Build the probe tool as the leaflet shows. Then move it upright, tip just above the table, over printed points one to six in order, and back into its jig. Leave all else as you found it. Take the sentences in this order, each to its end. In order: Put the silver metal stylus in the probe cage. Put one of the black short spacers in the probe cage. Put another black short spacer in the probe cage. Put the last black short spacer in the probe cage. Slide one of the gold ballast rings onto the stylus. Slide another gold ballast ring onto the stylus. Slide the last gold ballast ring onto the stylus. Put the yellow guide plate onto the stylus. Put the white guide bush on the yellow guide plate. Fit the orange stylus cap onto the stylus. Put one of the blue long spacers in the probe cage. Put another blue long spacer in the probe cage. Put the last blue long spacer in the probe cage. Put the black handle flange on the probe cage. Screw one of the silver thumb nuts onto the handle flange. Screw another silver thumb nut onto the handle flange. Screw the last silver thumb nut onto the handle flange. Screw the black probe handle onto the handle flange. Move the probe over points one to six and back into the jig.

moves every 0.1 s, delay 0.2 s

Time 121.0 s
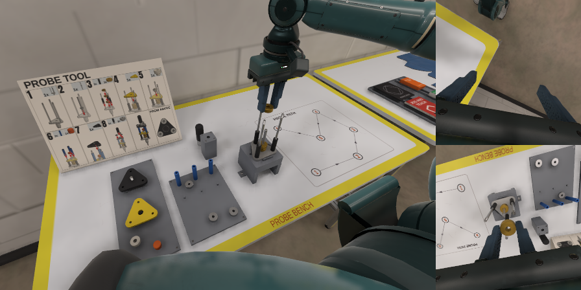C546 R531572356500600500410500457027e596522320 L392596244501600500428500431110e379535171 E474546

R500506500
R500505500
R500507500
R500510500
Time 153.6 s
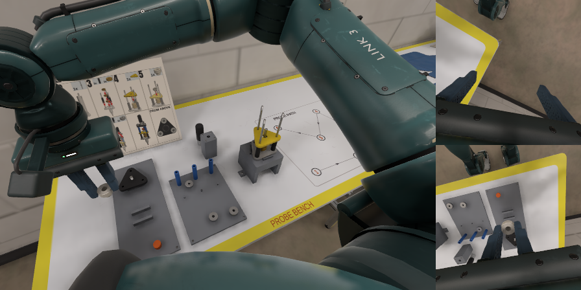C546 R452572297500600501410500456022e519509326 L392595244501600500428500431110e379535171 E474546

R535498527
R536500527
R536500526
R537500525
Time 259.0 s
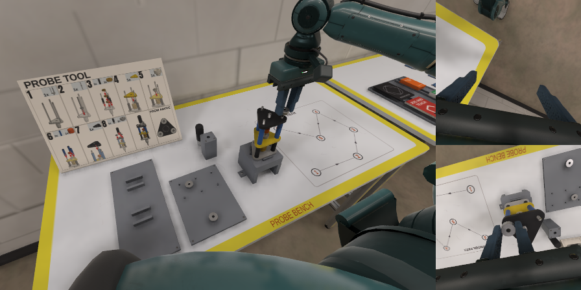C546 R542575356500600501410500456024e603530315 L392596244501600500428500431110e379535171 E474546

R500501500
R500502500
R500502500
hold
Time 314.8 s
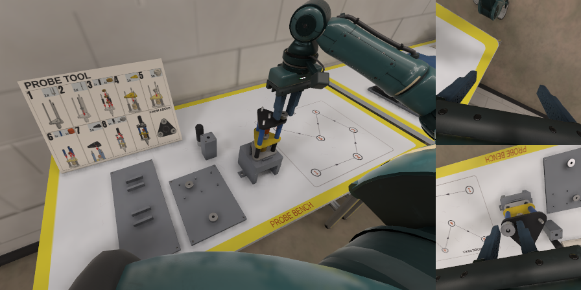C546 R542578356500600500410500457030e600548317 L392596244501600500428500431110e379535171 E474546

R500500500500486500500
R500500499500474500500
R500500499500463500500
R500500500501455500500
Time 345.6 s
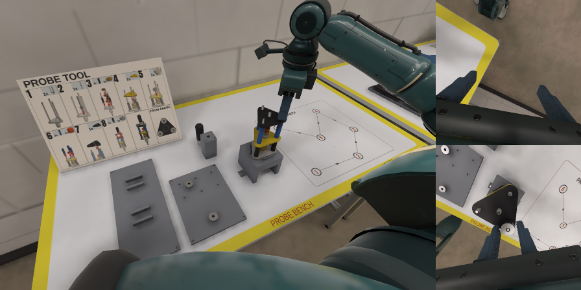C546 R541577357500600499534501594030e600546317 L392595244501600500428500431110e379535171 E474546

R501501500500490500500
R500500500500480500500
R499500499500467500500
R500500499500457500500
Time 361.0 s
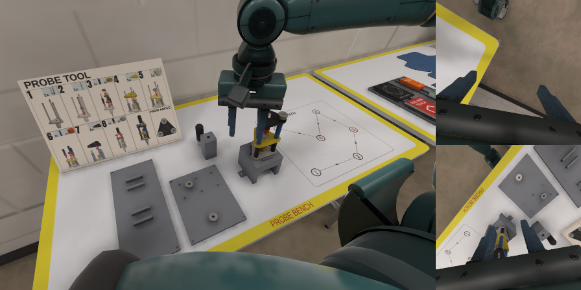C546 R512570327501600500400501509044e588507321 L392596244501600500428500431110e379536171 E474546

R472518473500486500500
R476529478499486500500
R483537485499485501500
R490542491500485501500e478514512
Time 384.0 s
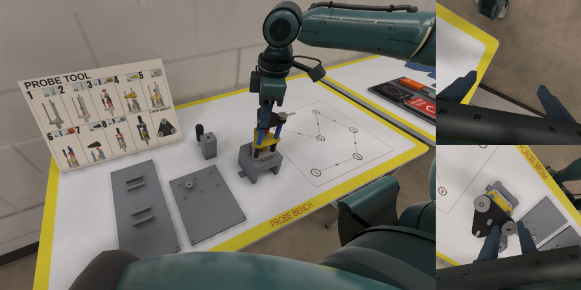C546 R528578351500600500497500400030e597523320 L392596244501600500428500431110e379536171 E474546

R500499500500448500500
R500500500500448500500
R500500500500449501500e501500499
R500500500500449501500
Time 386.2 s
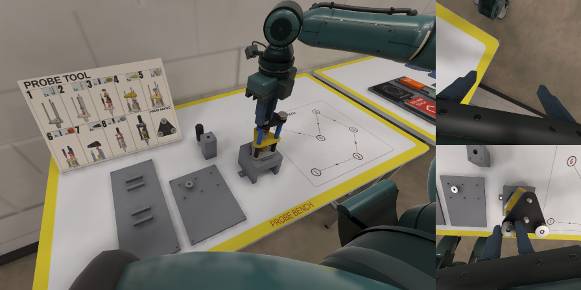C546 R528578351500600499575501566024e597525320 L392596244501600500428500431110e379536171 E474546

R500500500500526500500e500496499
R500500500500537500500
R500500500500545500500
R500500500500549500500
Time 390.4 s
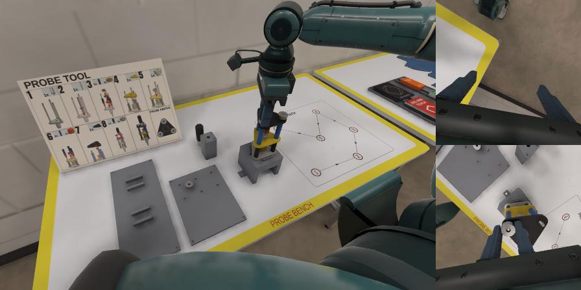C546 R527578351500600499501501600024e597521319 L392596244501600500428500431110e379536171 E474546

hold
hold
R500502500
R500502500500496500500
R500501500500490500500
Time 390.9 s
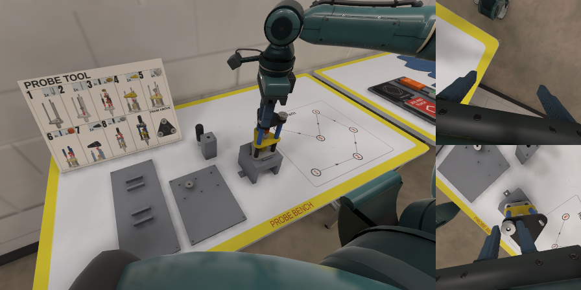C546 R527578350500600499501501600030e597521320 L392596244501600500428500431110e379536171 E474546

R500500500500481500500e500498500
R500500500500469500500
R500500500501459500500
R500500500501453500500
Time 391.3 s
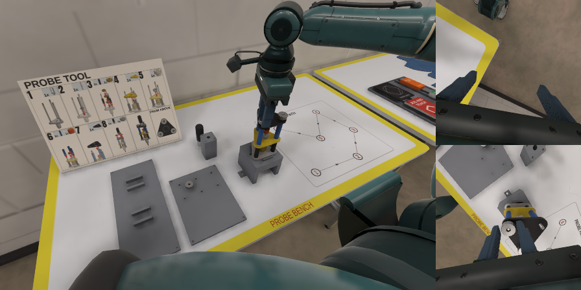C546 R527578350500600499491501600030e597521320 L392596244501600500428500431110e379535171 E474546

R500500500500450500500e500500500
R500500501500448500500
R500500501500448500500
R500500500500448500500
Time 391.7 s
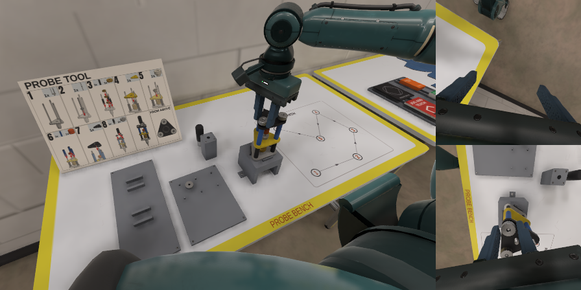C546 R528579350500600500428500569030e597522320 L392596244501600500428500431110e379536171 E474546

R500500500500449500500e499499500
R500500500500449500500
R499499500500448500500
R500500500500448500500
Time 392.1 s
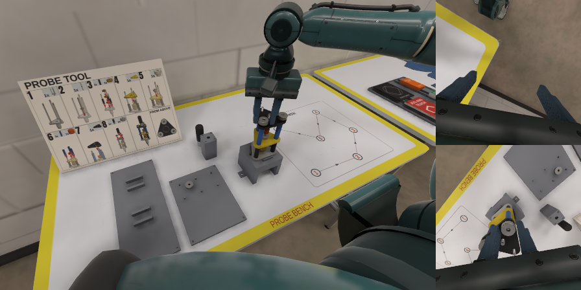C546 R528578350500600500400500499030e597522320 L392596244501600500428500431110e379536171 E474546

R500501500501449500500e500500500
R500500500501449500500
R500499500500448500500
R500500500500448500500
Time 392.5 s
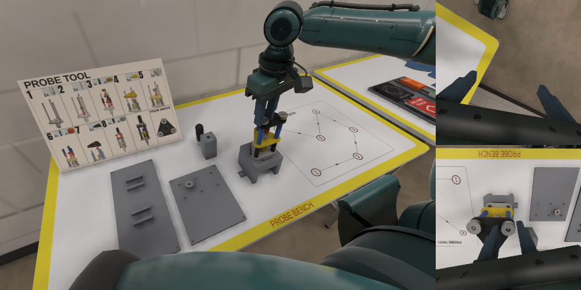C546 R528578350500600500422500437030e597522320 L392596244501600500428500431110e379536171 E474546

R500501500500448500500e500499500
R500501499500449500500
R500500500500449500500
R501500500500448500500
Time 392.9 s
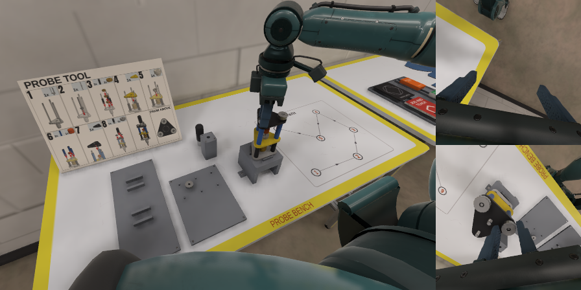C546 R529578351499600500498500400030e597523320 L392596244501600500428500431110e379536171 E474546

R501500500501448500500
R501500500501449500500e501499499
R500500500500449500500
R500500500500448500500
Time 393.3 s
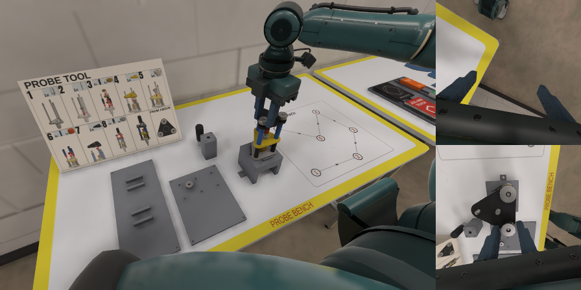C546 R529578351499600500568501426030e597524320 L392596244501600500428500431110e379536171 E474546

R500500500500448500500
R500500500500449500500e500499499
R500500500500451500500 Le500501500
R500499500500455500500
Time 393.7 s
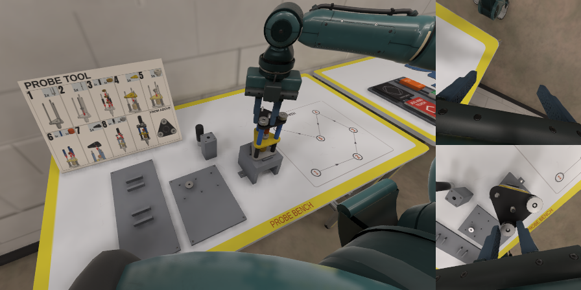C546 R528579351499600499599501484030e597525320 L392596244501600500428500431110e379536171 E474546

R500500500500463500500
R500501500500474500500
R500499500500485501500
R500499500
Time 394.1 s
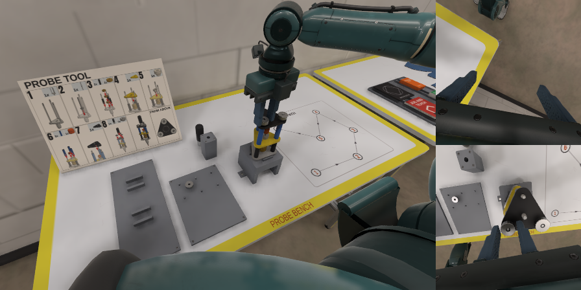C546 R528578351500600499583501556030e597524320 L392596244501600500428500431110e379536171 E474546

hold
hold
R500501500500500500470
hold
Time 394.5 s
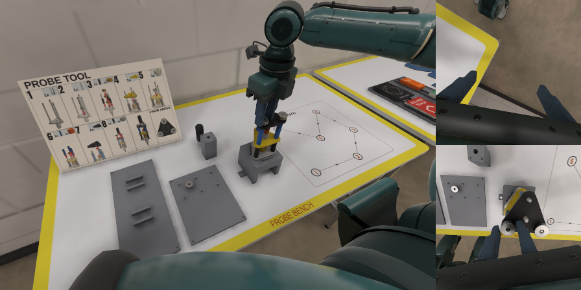C546 R528578351499600499575501567030e597524320 L392596244501600500428500431110e379536171 E474546

R500500500
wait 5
R500501501
hold
hold
hold
R501501500500507500500
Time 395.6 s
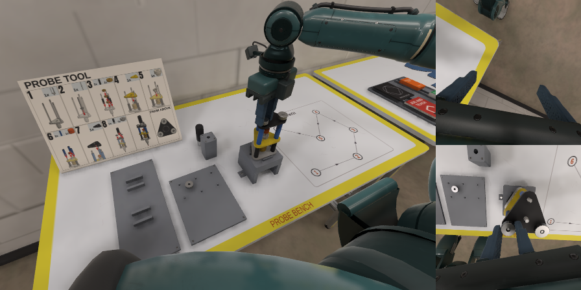C546 R528578351499600499574501567024e597524320 L392596244501600500428500431110e379536171 E474546

R501501500500515500500
R501501500500526499500
R501501500500536499500
R500501500500544500500
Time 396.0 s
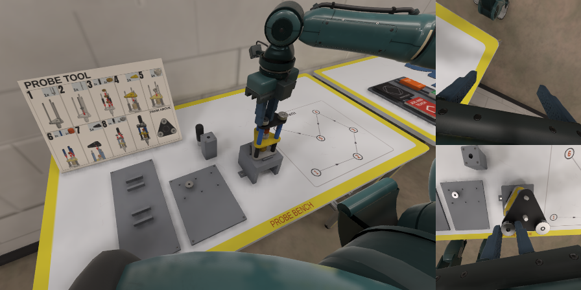C546 R528578351499600499584501555024e597524320 L392596244501600500428500431110e379536171 E474546

R500501500500549500500
R500501500500551500500e499497500
R500501500500552500500
R500501500500552500500
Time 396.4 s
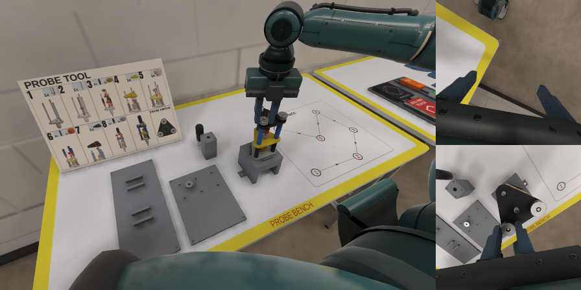C546 R528578351499600500600501491024e597525320 L392596244501600500428500431110e379536171 E474546

R500501500500552500500
R500501500499552500500e499497500
R500501500499551500500
R500501500500551500500
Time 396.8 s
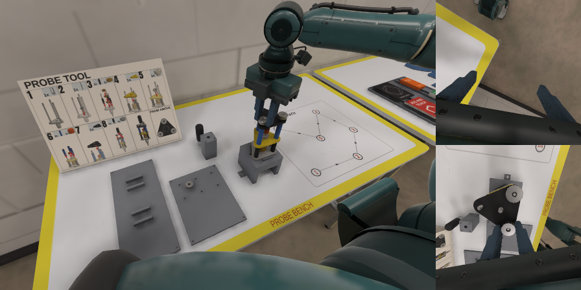C546 R528578351499600500572501430024e597524320 L392596244501600500428500431110e379536171 E474546

R500501500500552500500
R500501500500552500500e499497500
R500501500499551500500
R500501500499551500500
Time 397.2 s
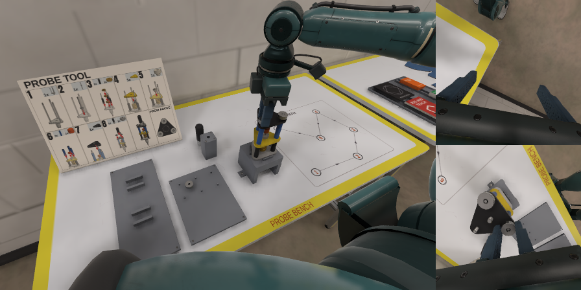C546 R529578351499600501494501400024e597523320 L392596244501600500428500431110e379536171 E474546

R500500500500552500500
R500500500500552500500e500496500
R500501500500552500500
R500501500500551500500
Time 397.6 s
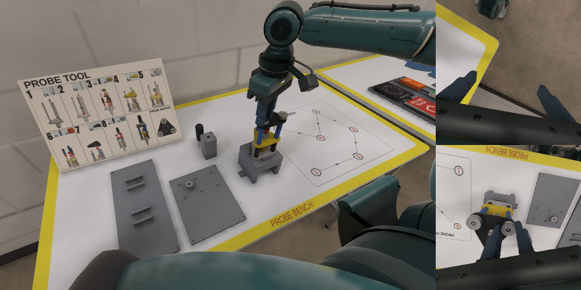C546 R528578350500600501433500426024e597523320 L392596244501600500428500431110e379536171 E474546

R500500500499551500500
R500500500499552500500e500497499
R500500500500552500500
R500500500500552500500
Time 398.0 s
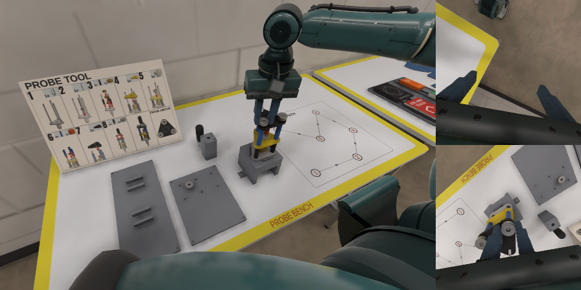C546 R528579350500600500400500502024e597523320 L392597244501600500428500431110e379535171 E474546

R500500500500551500500
R500500500500551500500e500496499
R500500501500551500500
R500500501500548500500
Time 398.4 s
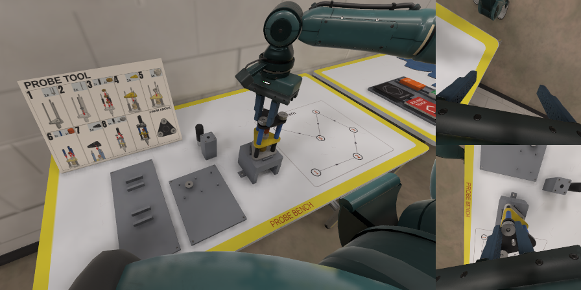C546 R528578350500600500429500571024e597522320 L392596244501600500428500431110e379536171 E474546

R500500500500542500500
R500499500500531500500
R500499500500520500500
R500499500500510500500
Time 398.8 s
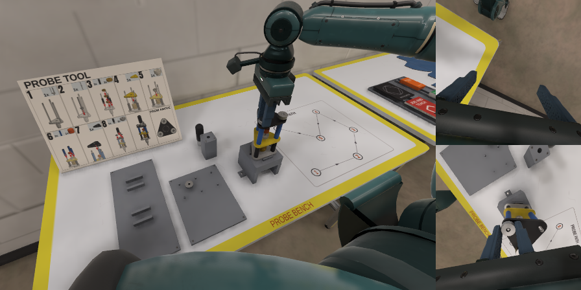C546 R527578350500600499488501599024e597521320 L392596244501600500428500431110e379536171 E474546

hold
hold
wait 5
R500499500500500500515
R500498500500500500506
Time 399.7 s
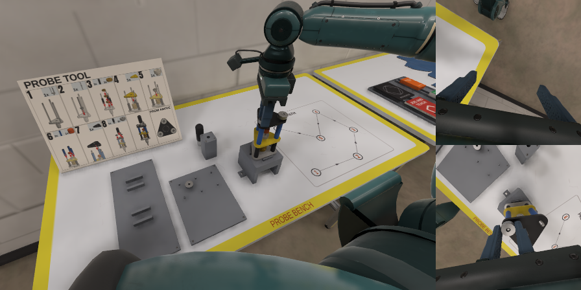C546 R527578351500600499501501600024e597521320 L392596244501600500428500431110e379536171 E474546

R500499500
hold
R500501500
hold
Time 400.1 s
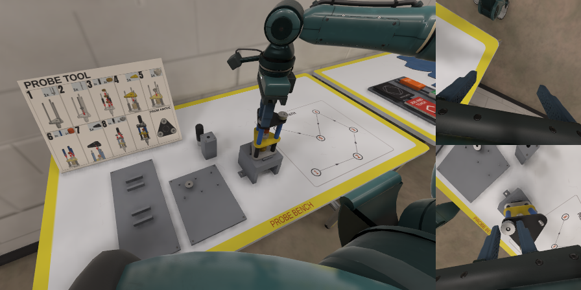C546 R527578351500600499501501600030e597521320 L392596244501600500428500431110e379536171 E474546

R500502500500497500500
R500501500500491500500
R500500500500480500500e499497500
R500500500500468500500
R499500500500459500500
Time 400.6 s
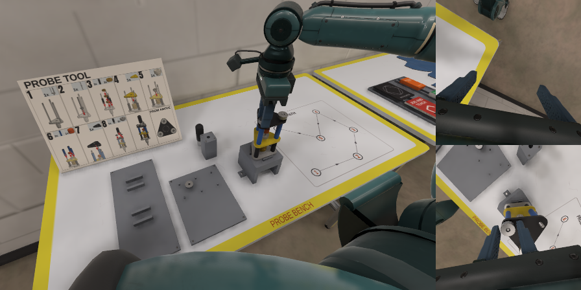C546 R527578351500600499495501600030e597521320 L392596244501600500428500431110e379536171 E474546

R500501499500453500500
R500500500500450500500e500500500
R501500500500449500500
R500499501500448500500
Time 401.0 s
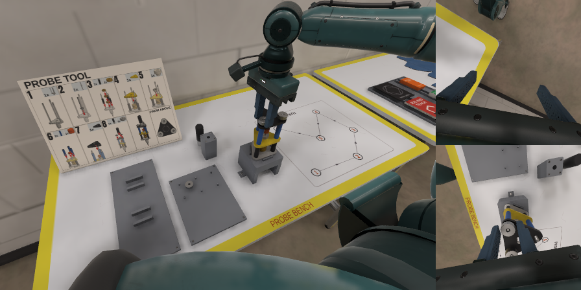C546 R527578350500600500442500581030e597521320 L392596244501600500428500431110e379536171 E474546

R500500500500448500500
R500500500501449500500e500500500
R500500500501449500500
R500500500500448500500
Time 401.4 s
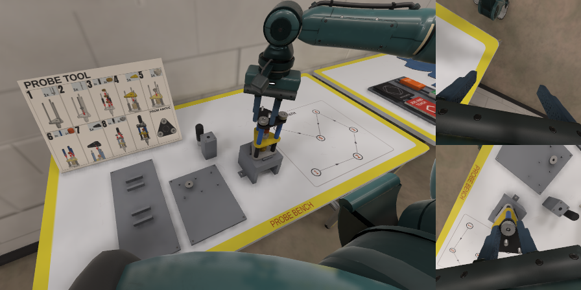C546 R528578350500600500404500527030e597522320 L392596244501600500428500431110e379536171 E474546

R500501500500448500500
R500500501500448500500e500499500
R500500500500448500500
R500500500500449500500
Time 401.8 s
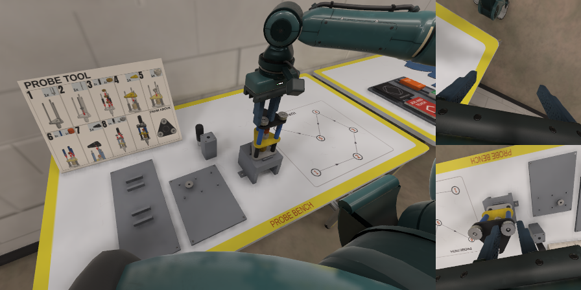C546 R528578350500600501417500445030e597523320 L392596244501600500428500431110e379536171 E474546

R500501500500449500500
R500500500500448500500e500500500
R500500499500448500500
R500499500501449500500
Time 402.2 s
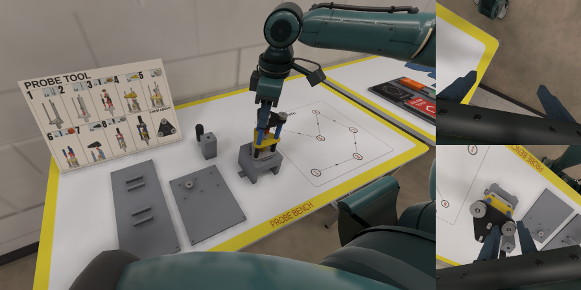C546 R529579351499600500478500402030e597524320 L392596244501600500428500431110e379536171 E474546

R500500500501449500500
R500500500500448500500e499499500
R500501500500448500500
R500500501500449500500
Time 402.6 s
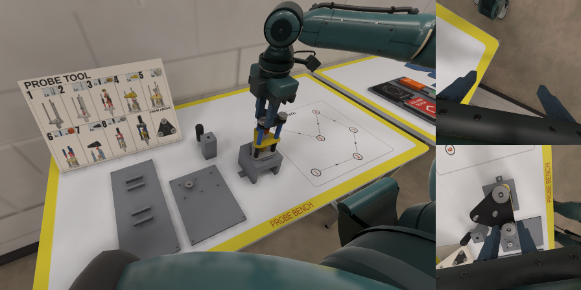C546 R528578351499600500552501415030e597524320 L392596244501600500428500431110e379536171 E474546

R500500500500449500500
R500500500501448500500e500499500
R500500500501448500500
R500500500500451500500
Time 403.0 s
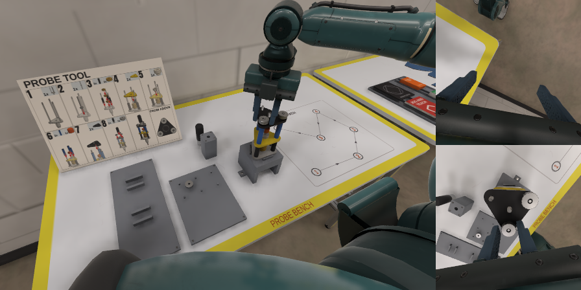C546 R528578351499600499597501475030e597524320 L392595244501600500428500431110e379536171 E474546

R500500500500455500500
R500500500500463500500
R500499500500475500500
R501499500500486500500e500497499
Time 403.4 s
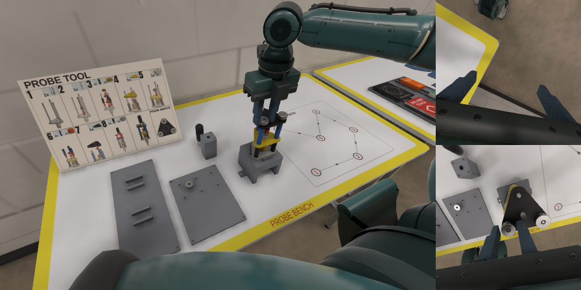C546 R528578351500600499589501545030e597525320 L392596244501600500428500431110e379536171 E474546

R500500500500494500500
hold
hold
R500500500500500500470
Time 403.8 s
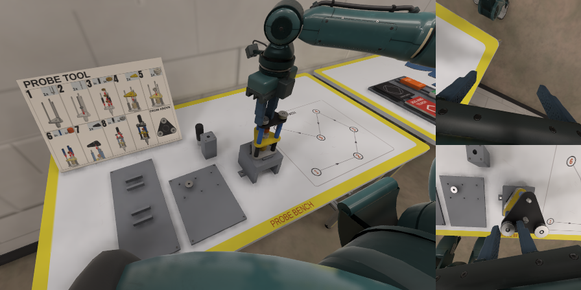C546 R528578351500600499575501567030e597524320 L392595244501600500428500431110e379536171 E474546

hold
hold
hold
hold
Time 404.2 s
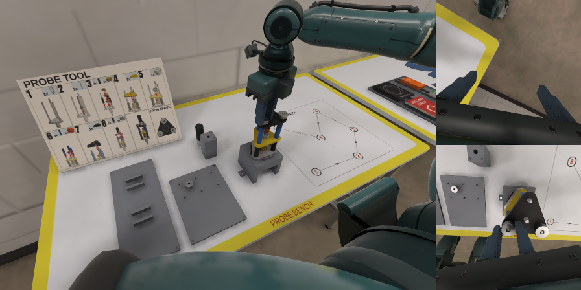C546 R528578351500600499574501567025e597524320 L392595244501600500428500431110e379536171 E474546

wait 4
R501501500
hold
hold
R501501500500507500500
R501501500500515500500
R501501500500526500500
R501501501500536500500
R501501501500545500500
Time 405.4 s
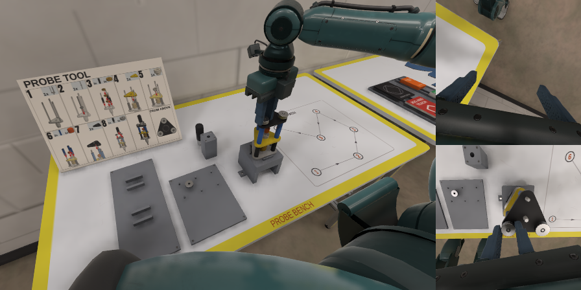C546 R528578351500600499581501559024e597524320 L392595244501600500428500431110e379536171 E474546

R501501500500550500500e500497500
R501501500500551500500
R501501500500551500500
R501501500499552500500
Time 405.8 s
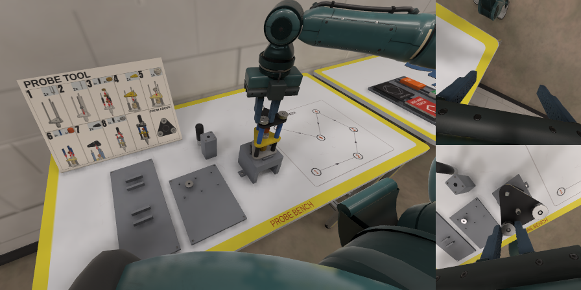C546 R528578351499600500600501500024e597524320 L392596244501600500428500431110e379536171 E474546

R501501500499552500500e500497499
R501501500500552500500
R500501500500551499500
R500501500500551500500
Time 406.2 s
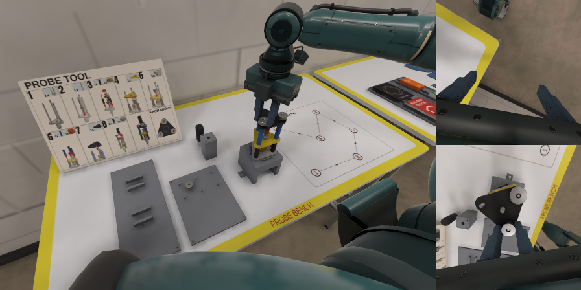C546 R529578351499600500572501430024e597524320 L392596244501600500428500431110e379536171 E474546

R500501500500552500500e500497500
R500501500500552500500
R500501501499551500500
R500501501499551500500
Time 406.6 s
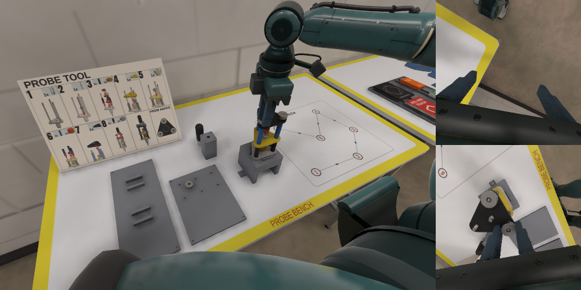C546 R529578351499600501503501400024e597523320 L392596244501600500428500431110e379536171 E474546

R500501500500552500500e499497500
R500500500500552500500
R500500500500552500500
R500500501500552500500
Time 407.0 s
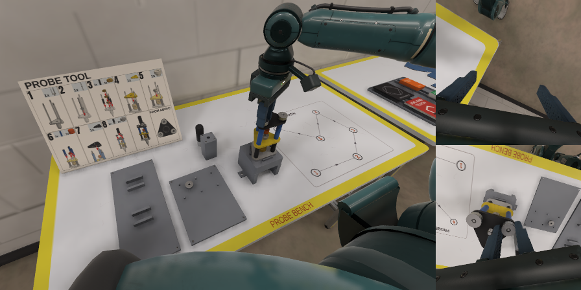C546 R529579350500600501433500425024e597523320 L392596244501600500428500431110e379536171 E474546

R500500501500552500500e499497499
R500500501500551500500
R500500501500551500500
R500500501500552500500
